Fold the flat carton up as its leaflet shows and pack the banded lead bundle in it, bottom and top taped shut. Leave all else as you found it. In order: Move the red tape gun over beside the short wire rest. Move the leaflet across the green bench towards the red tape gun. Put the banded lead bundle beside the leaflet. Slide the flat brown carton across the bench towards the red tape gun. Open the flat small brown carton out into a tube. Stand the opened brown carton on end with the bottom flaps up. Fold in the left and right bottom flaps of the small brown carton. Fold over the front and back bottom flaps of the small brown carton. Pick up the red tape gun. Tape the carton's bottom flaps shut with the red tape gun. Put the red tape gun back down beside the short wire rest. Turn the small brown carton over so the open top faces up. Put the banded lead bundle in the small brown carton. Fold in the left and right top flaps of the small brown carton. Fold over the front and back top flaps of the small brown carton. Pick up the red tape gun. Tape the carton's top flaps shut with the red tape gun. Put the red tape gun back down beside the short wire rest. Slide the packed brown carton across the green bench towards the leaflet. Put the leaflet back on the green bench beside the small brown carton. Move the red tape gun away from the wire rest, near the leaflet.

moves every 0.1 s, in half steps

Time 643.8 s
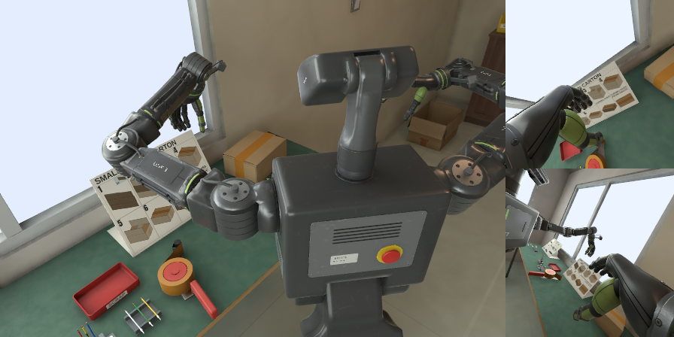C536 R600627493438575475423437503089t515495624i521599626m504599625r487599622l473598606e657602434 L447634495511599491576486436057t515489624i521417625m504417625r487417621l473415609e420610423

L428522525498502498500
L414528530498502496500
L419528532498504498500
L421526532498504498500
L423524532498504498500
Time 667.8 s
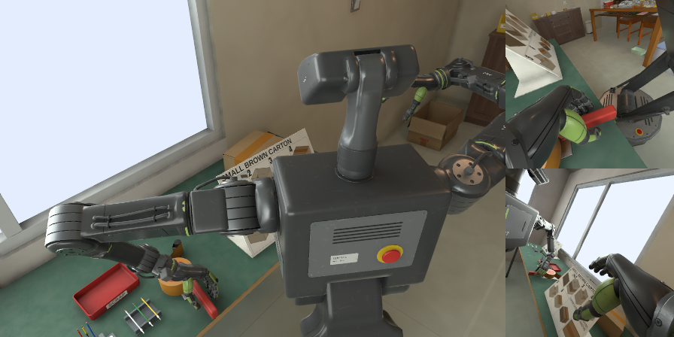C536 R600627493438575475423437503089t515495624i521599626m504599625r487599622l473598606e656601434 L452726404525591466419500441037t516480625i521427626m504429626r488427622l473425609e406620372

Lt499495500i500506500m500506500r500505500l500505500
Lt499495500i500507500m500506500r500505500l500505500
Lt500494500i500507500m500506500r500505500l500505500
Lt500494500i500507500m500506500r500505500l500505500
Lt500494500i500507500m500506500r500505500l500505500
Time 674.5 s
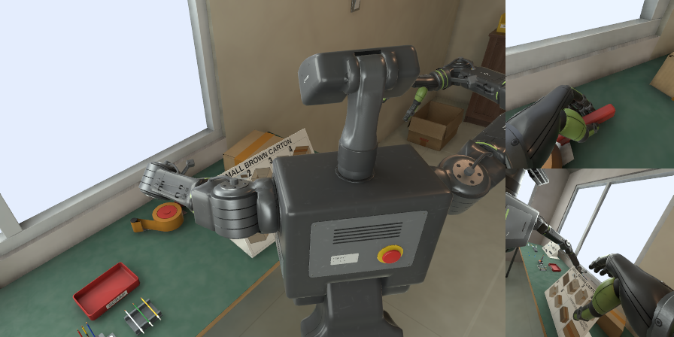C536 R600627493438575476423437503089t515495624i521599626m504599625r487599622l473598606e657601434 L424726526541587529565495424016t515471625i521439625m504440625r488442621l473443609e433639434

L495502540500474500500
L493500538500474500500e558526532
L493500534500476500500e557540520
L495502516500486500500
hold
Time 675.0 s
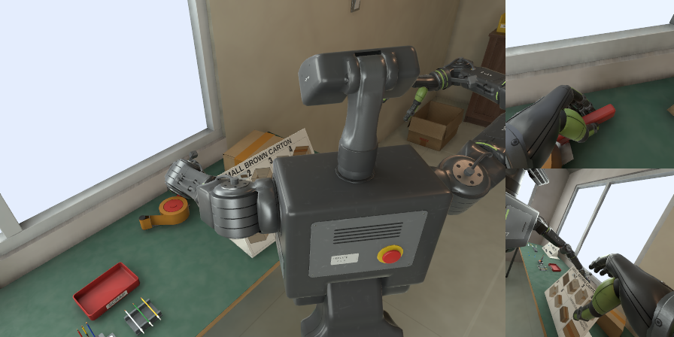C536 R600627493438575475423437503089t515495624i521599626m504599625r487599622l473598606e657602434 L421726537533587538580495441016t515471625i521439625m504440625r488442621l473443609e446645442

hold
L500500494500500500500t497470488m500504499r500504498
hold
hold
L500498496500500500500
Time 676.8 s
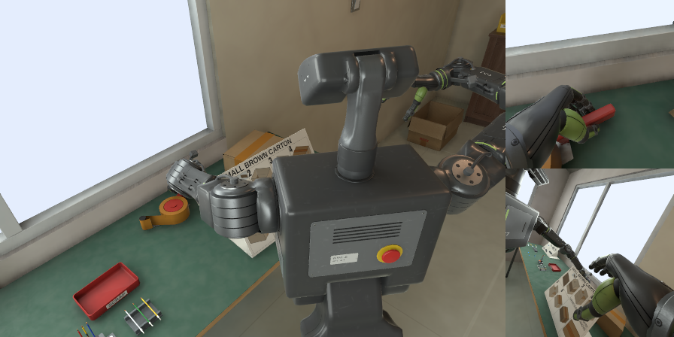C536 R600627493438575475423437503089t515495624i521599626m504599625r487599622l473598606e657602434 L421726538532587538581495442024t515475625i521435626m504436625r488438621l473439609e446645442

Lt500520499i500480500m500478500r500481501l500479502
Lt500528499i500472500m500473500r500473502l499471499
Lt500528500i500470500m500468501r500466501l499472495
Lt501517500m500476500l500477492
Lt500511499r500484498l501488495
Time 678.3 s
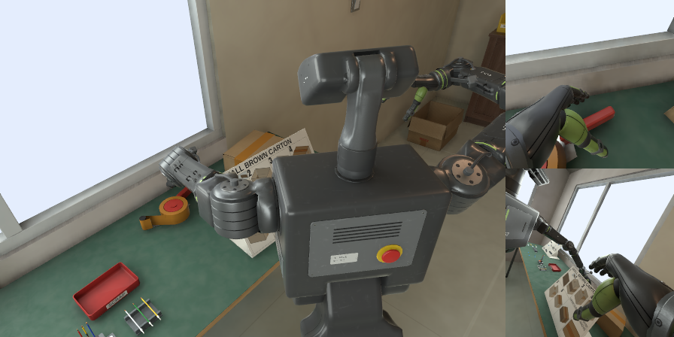C536 R600627493438575475423437503089t515495624i521599626m504599625r487599622l473598606e657602434 L421721536533587538581495441096t515512623i521394624m503394625r487393622l473399604e443636444

L505462484e471454492
L503460482e465456487
L502452474e454448474
L498438468e443448462
L499442460e439462451
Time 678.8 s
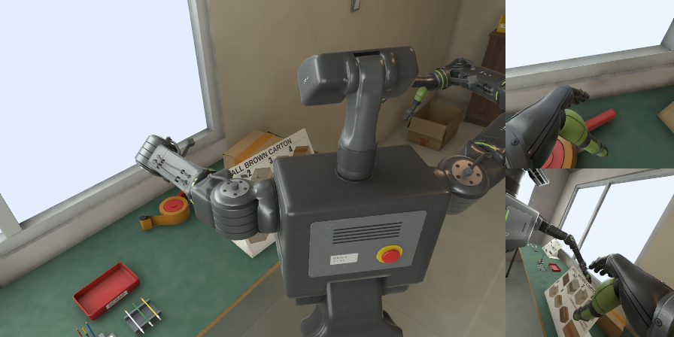C536 R600627493438575475423437503089t515495624i521599626m504599625r487599622l473598606e657602434 L421710532532587538581496442096t515512623i521394624m503394625r487393622l473399604e432623438

L500436448e433466435
L499428436500504500500e428470416
L496430421500506498500e427484400
L492432415500508498500e438490395
L491440409498512500500e450492396
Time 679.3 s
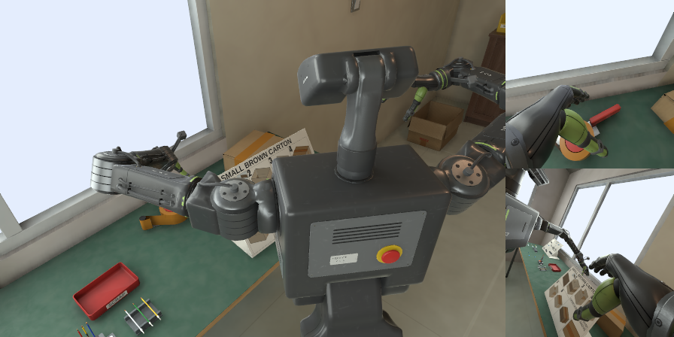C536 R600627493438575475423437503089t515495624i521599626m504599625r487599622l473598606e657602434 L420692515533586538579496439096t515512623i521394624m503394625r487393622l473399604e413616413

L493448405498514500500e458498391
L493452403498514498500
L491458405498514498500
L493462405498514500500
L493462405500514500500
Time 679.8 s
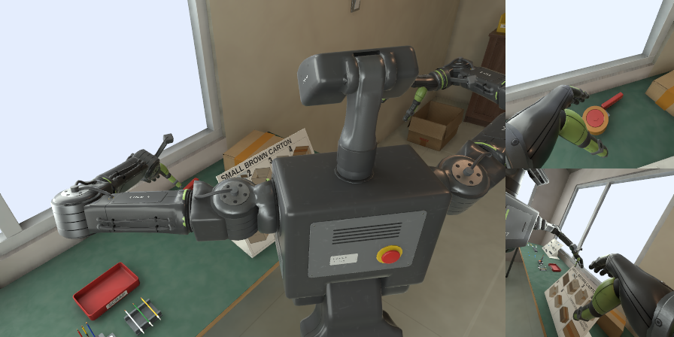C536 R600627493438575475423437503089t515495624i521599626m504599625r487599622l473598606e657602434 L418678487537587533571496430096t515512623i521394624m503394625r487393622l473399604e405617382

L493460405500516498500
L491462407498516498500
L490466415498512500500
L493470431498510500500e517524431
L497480458
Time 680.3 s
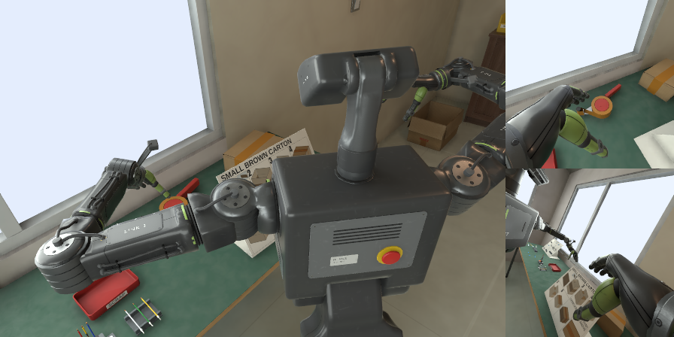C536 R600627493438575476423437503089t515495624i521599626m504599625r487599622l473598606e656602434 L416668465541587529564496423096t515512623i521394624m503394625r487393622l473399604e409624356

L499492484498504498500
hold
hold
hold
hold
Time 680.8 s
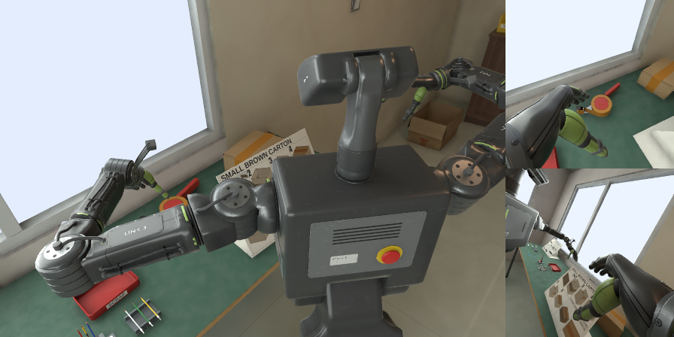C536 R600627493438575475423437503089t515495624i521599626m504599625r487599622l473598606e656602434 L416668465542587528563495422096t515512623i521394624m503394625r487393622l473399604e409625355

hold
hold
hold
hold
hold
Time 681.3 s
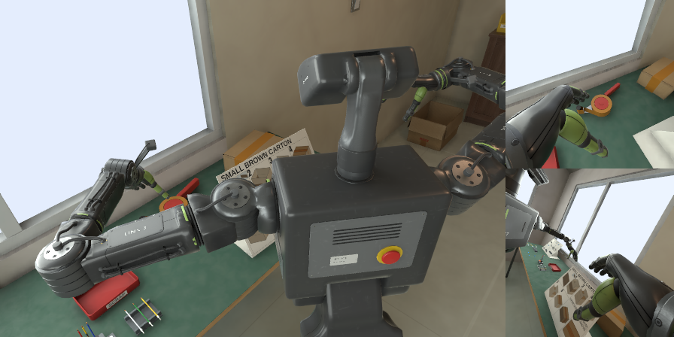C536 R600627493438575475423437503089t515495624i521599626m504599625r487599622l473598606e656602434 L416668465542587528563495422096t515512623i521394624m503394625r487393622l473399604e409625355

hold
hold
hold
hold
hold
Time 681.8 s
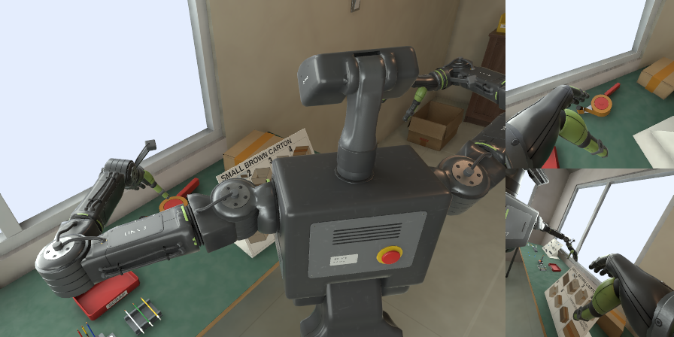C536 R600627493438575475423437503089t515495624i521599626m504599625r487599622l473598606e656602434 L416668465542587528563495422096t515512623i521394624m503394625r487393622l473399604e409625355

done
